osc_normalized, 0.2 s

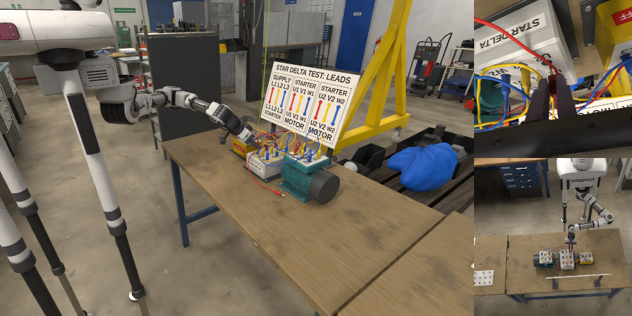R 735 -144 122, 67 -10 -74, 15 99 1, 11. Base. Camera 96 -963 610, 49 74 -47, 83 -55 -1

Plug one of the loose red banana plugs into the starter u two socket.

[-0.025, -0.011, -0.009, 0.000, 0.000, 0.000, 1.00, 0.000, 0.000, 0.000]
